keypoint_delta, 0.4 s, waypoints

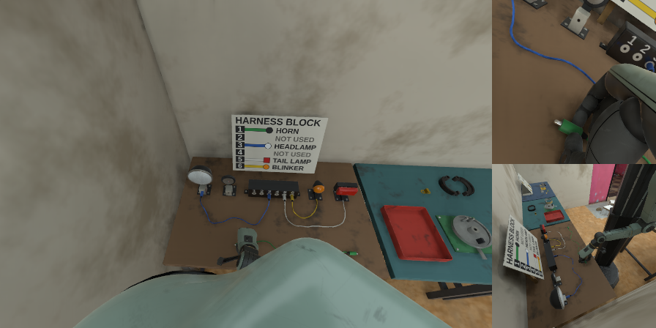R -21 944 275, -10 99 1, 9 0 100, 0, tips 22 41 127, 25 68 129, 8 52 85, -13 48 75. Base. Head -51 52. Camera 942, 0 79 62, 100 0 0

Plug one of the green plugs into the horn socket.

R501486500t502513494i502487494m500500493r500501495 B500500500
